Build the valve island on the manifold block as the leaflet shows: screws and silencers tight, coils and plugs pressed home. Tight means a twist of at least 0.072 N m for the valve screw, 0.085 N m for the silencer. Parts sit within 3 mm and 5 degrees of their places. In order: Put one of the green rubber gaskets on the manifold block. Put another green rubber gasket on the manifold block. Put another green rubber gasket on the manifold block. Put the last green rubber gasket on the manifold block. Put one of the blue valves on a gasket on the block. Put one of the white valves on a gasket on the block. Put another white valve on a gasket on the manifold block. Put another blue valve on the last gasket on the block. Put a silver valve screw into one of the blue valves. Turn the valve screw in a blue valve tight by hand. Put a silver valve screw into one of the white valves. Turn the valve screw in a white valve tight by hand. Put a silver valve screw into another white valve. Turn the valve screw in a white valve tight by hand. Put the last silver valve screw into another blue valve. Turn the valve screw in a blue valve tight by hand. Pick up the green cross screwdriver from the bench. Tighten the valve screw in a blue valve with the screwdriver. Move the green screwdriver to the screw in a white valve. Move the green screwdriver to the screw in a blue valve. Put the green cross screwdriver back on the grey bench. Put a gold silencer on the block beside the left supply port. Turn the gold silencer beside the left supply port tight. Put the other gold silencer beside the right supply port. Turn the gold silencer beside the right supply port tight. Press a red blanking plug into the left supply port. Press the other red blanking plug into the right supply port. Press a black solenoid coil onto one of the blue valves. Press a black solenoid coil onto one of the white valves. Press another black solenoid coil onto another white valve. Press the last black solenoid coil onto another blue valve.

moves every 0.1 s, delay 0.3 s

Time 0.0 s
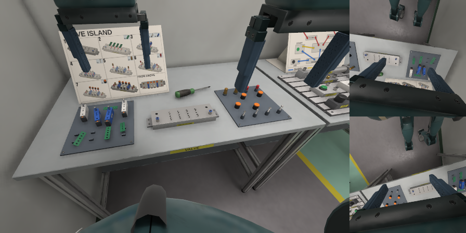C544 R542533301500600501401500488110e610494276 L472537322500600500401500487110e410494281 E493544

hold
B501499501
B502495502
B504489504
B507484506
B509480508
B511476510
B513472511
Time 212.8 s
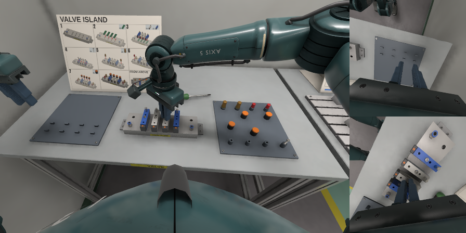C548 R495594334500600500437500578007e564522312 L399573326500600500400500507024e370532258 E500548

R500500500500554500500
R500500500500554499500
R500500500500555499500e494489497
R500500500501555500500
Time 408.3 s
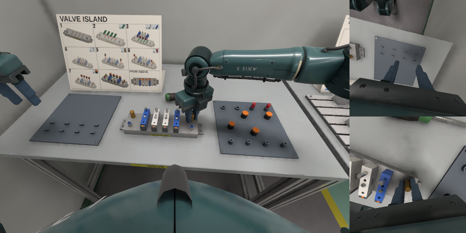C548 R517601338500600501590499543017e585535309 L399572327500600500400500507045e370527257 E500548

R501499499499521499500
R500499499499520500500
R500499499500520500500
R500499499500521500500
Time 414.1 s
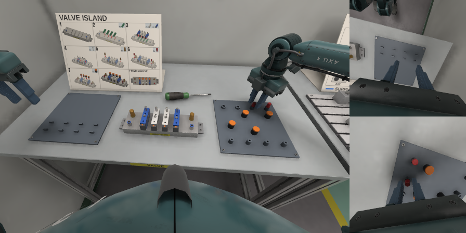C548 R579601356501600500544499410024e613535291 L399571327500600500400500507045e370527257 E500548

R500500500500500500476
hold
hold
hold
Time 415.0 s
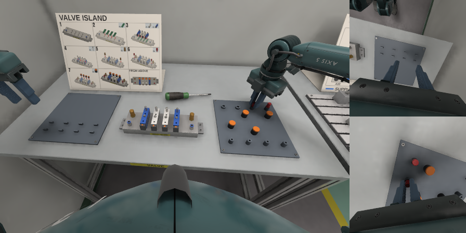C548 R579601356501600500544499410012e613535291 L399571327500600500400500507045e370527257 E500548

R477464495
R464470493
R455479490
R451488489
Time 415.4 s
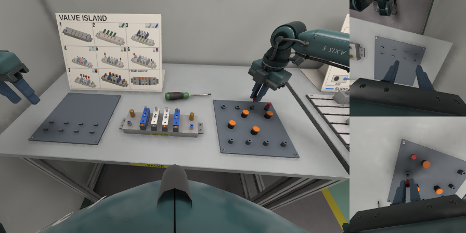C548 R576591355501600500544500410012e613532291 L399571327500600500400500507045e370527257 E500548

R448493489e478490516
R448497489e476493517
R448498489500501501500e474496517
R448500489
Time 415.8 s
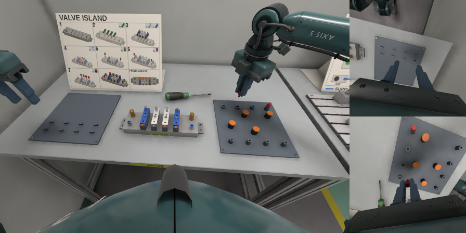C548 R556582351501600500544500410012e607528296 L399571327500600500400499507045e370527257 E500548

R448500489
R448500489
R448500489
R448501489
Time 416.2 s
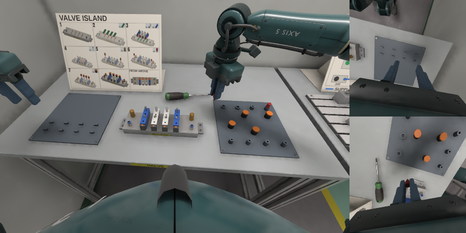C548 R533582346501600500543500410012e596525303 L399572327499600500400499507045e370527257 E500548

R448500489
R448500489
R448500489
R449501489
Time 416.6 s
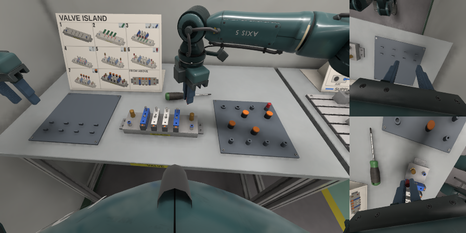C548 R510582342501600500543500410012e579525309 L399572327499600500400499507045e370527257 E500548

R449502489
R448504489
R449506489
R456511490
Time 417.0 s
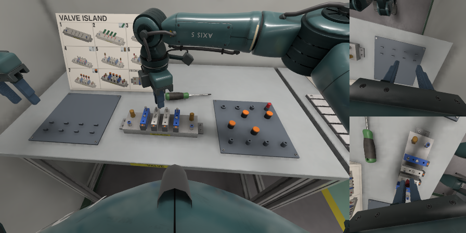C548 R488582337501600500543500410012e560525312 L399572327499600500400499507045e370527257 E500548

R466515492
R480516496
R492514499
R499508500
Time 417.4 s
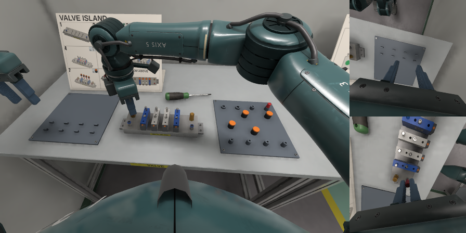C548 R467586333501600500543500410012e539527310 L399572327500600500400499507045e371527257 E500548

hold
hold
hold
R500501501
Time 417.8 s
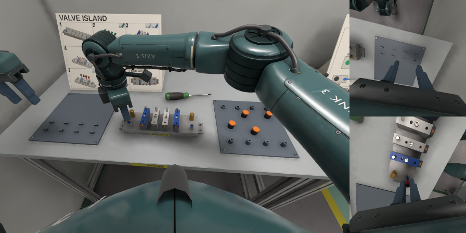C548 R463591332500600501543500410012e534531309 L399572327500600500400500507045e370527257 E500548

R500504501
R500506501
R500505500
R500505500
R501505500
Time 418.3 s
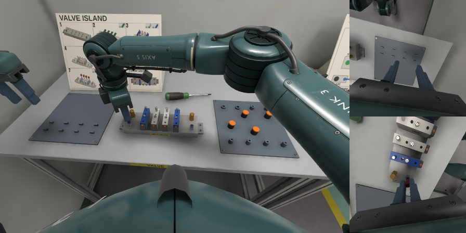C548 R464592332500600501543500410012e534531309 L399572327500600500400500507045e370527257 E500548

R501506500
R500507501
R500508501
R500507501
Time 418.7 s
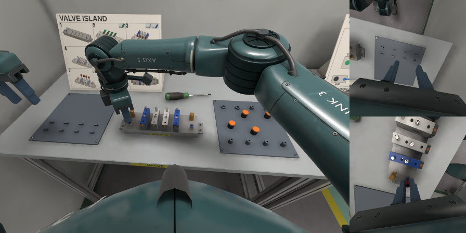C548 R464593332500600501543500410012e534532309 L399571327500600501400500507045e370527257 E500548

R500509501
R500510501
R500512501
R500511501
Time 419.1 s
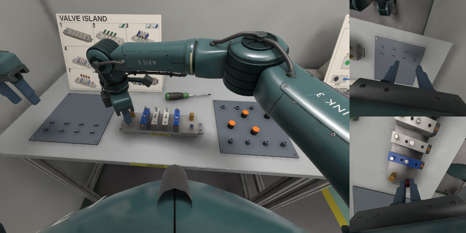C548 R464595332500600501543500410012e534533309 L399571327500600501400499507045e370527257 E500548

R500511501
hold
hold
R500506501
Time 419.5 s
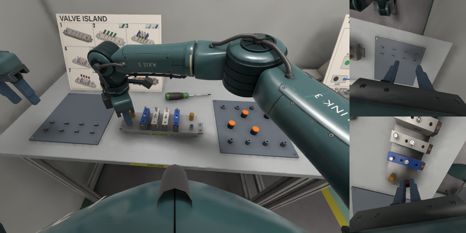C548 R463596333500600501543501410012e533534310 L399571327499600501400499507045e370527258 E500548

R500501501
R500499501
hold
R500498501
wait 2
R500500500
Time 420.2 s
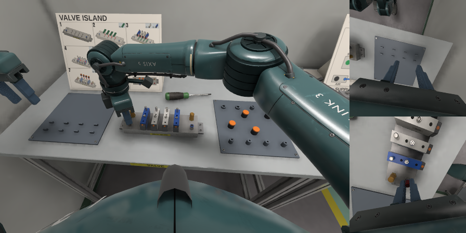C548 R464596332501600500543500410012e534533309 L399571327500600500400500507045e370527257 E500548

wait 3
R500500500500500500510
R500500500500500500508
hold
hold
R500496500500500500505
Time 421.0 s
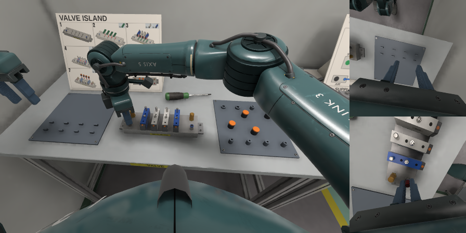C548 R464596332500600501543500410017e534533309 L399571327500600500400500507045e370527257 E500548

R501485500
R509478502
R527480505
R543486508
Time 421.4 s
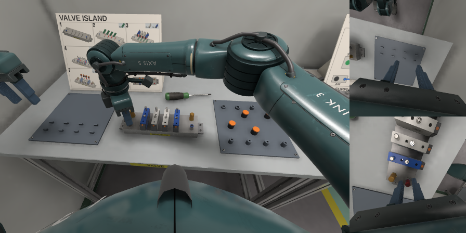C548 R464594332500600501543500410025e534533309 L399572327500600500400500507045e370527257 E500548

R551491510
R553495510
R554497510
R554499510
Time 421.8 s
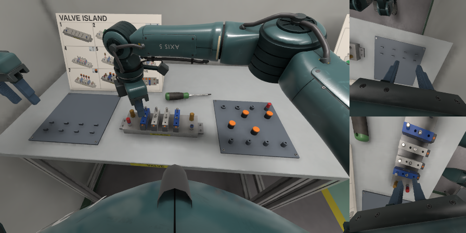C548 R477586335500600501543501410025e545528311 L399572327500600500400500507045e370527257 E500548

R553500510
R554500510
R554500509
R554500510
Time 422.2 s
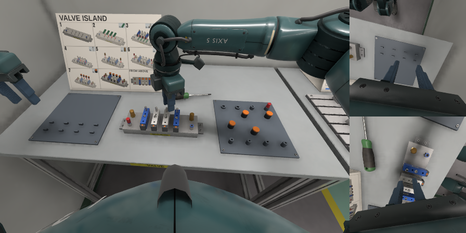C548 R501585339500600501543501410025e567526312 L399572327500600500400500507045e370527257 E500548

R553500510
R553501510
R553501510
R553500510
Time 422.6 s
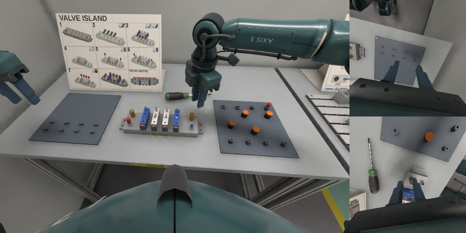C548 R524585343500600500543500410025e587527307 L399572327500600500400500507045e370527257 E500548

R553500510
R553500509500500499500
R553501509
R554502510e519500483
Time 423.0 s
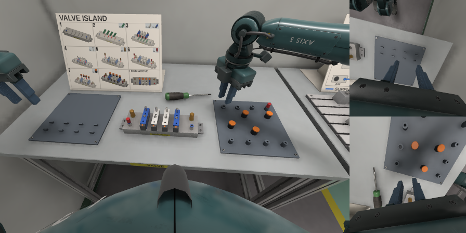C548 R548585347500600500543500410025e602528299 L399572327500600500400500507045e370527257 E500548

R554504510
R552506510
R549510509
R542513508
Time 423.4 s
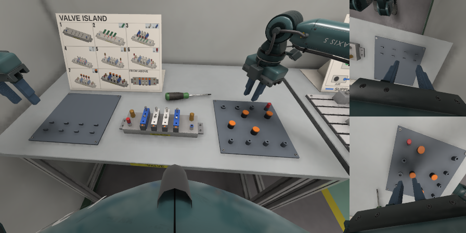C548 R571586351501600500543500410025e612529291 L399572327500600501400500507045e370527257 E500548

R527515505
R514514503
R505508501
hold
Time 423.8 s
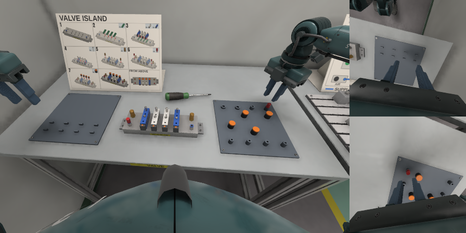C548 R591591355501600500543499410025e618532286 L399572327500600500400500507045e370527257 E500548

hold
hold
R499506500
R499513500
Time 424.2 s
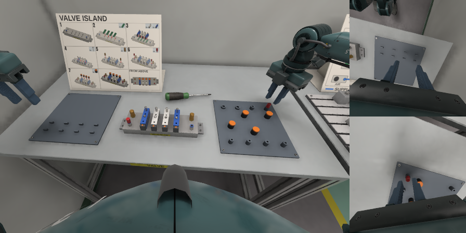C548 R593594355501600500543499410025e618534285 L399572327500600500400500507045e370527257 E500548

R500515500
R500512500
R500509500
R500507500
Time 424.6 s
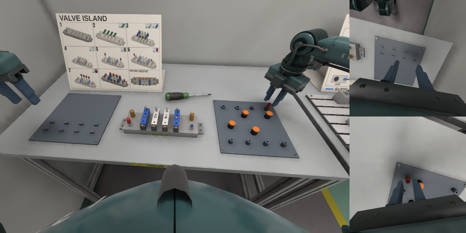C548 R593597355501600500543499410025e618535286 L399572327500600500400500507045e370527257 E500548

R500504500
hold
hold
R500500500500500501476
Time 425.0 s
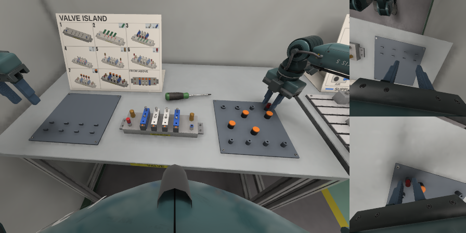C548 R593601355501600500543499410025e618536286 L399572327500600500400500507045e370527257 E500548

hold
hold
hold
hold
hold
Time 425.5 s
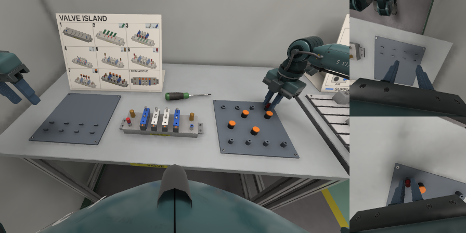C548 R593601355500600500543500410013e618536286 L399572327500600500400500507045e370527257 E500548

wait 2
R500490500
R498479499
R489470496
R478468492
R466474488e497487502
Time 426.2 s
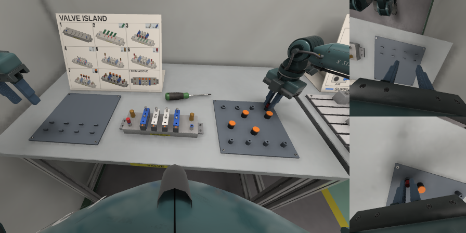C548 R593600355500600500543500410012e618536285 L399572327500600500400500507045e370527257 E500548

R457484485e493489507
R453493484e492493508
R452498483500500500500
R452499483
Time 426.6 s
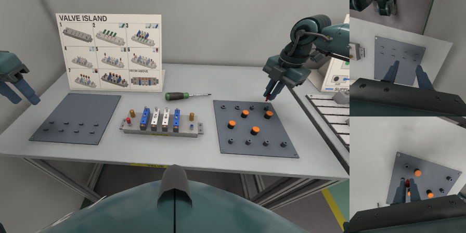C548 R584587352500600500543500410012e618531285 L399572327500600500400500507045e370527257 E500548

R452500483
R452500483
R452500483
R452500483
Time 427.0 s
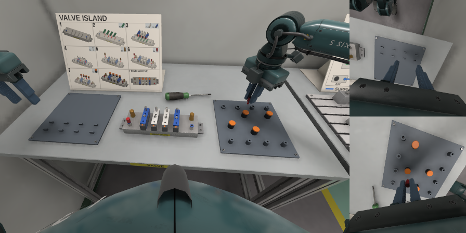C548 R563585345501600501543500410012e613528290 L399571327500600500400500507045e370527257 E500548

R451501483e473494519
R452501483
R453502483
R458505485
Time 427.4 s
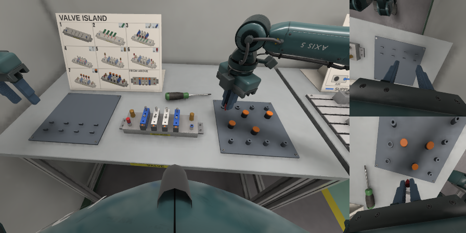C548 R542585337501600501543500410012e605528297 L399571327500600500400499507045e370527257 E500548

R467507488
R480509493
R492511497
R499508500
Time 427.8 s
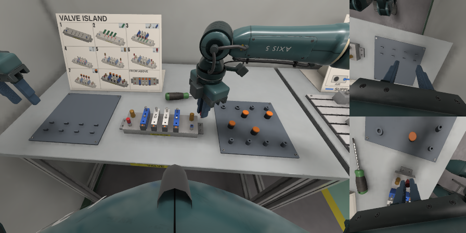C548 R522587330501600501543500410012e591526305 L399572327500600500400500507045e370527257 E500548

hold
hold
hold
R500501499
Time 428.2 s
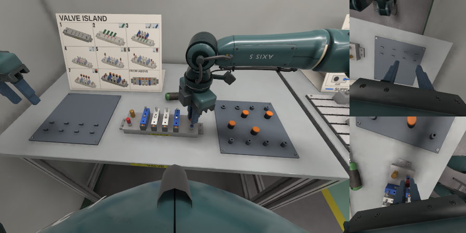C548 R516590328500600501543500410012e587528307 L399572327500600500400499507045e370527257 E500548

R500503499
R500505499499499500500
R500505499
R500506499500500500500
R500506500
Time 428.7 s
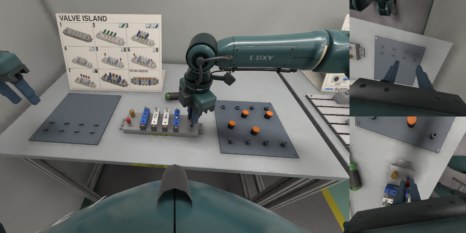C548 R517591328500600501543501410012e587528307 L399572327500600500400500507045e370527257 E500548

R500506500
R500506500
R500507500
R500508500
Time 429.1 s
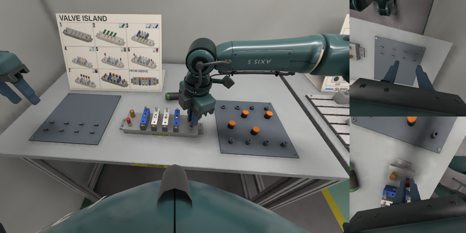C548 R516593328500600500544500410012e587530308 L399572327500600501400500507045e370527257 E500548

R500509500
R500511500
R500512500
R500511500
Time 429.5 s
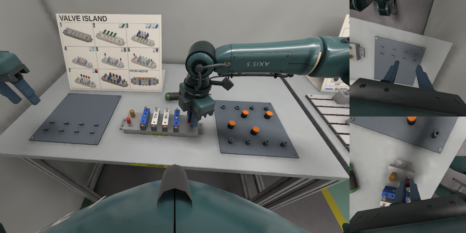C548 R516595328500600500544500410012e587530308 L399572327500600501400500507045e370527257 E500548

R500512500
hold
hold
R500506500
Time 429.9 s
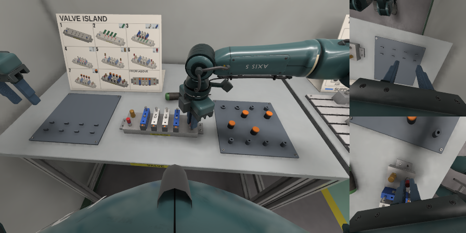C548 R516596328500600501543501410012e587531308 L399572327500600501400500507045e370527258 E500548

R500501500
R500499500
R500498500
hold
hold
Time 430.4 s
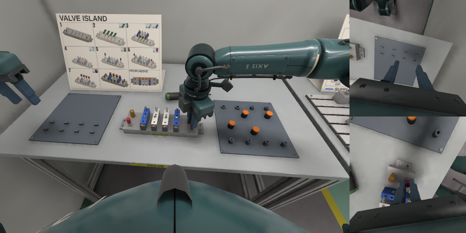C548 R517596328500600500543500410012e587531308 L399572327500600500400500507045e370527257 E500548

R500500500
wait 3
R500500500500500500510
R500500500500500500508
hold
hold
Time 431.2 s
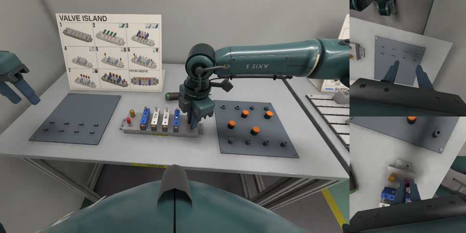C548 R516596328500600500544500410012e587531308 L399572327500600500400500507045e370527257 E500548

R500499500500500500514
R501491500500501500500
R504482501
R519483503500503500500
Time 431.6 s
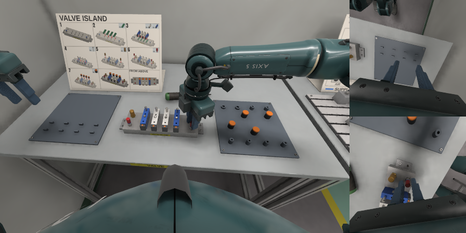C548 R516596328500600500544500410020e587531308 L399572327500600500400500507045e370527257 E500548

R537491505500505500500
R549497507500505500500
R553500508500506499500
R550502508500506499500
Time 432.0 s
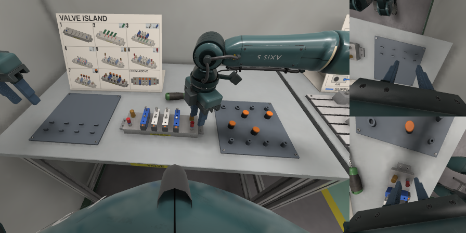C548 R522590329500600500540500408034e591528306 L399572327500600500400500507045e371527257 E500548

R547504507500506500500
R535509505500505500500
R521513503500504499500
R509510502500503499500
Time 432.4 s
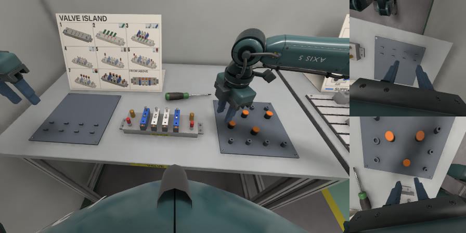C548 R544590332500600500532500405034e607529296 L399572327500600500400500507045e370527257 E500548

hold
R500500500500500500500
hold
R500501500
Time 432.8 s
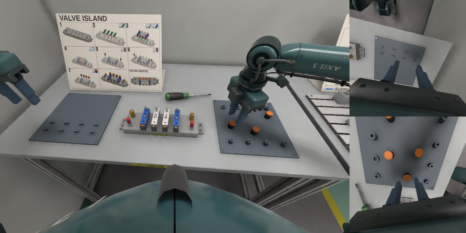C548 R553594333501600500527500404034e613532291 L399572327500600500400500507045e370527257 E500548

R500507501
R500515501
R500518501e498503502
R500518501
R500514501
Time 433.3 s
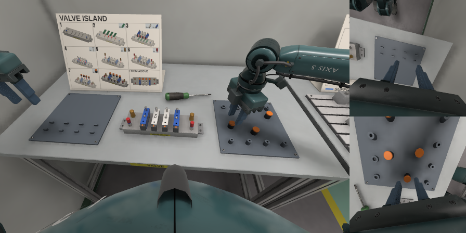C548 R553596333501600500527500404034e613533291 L399572327500600500400500507045e370527257 E500548

R500510500
R500505500
hold
hold
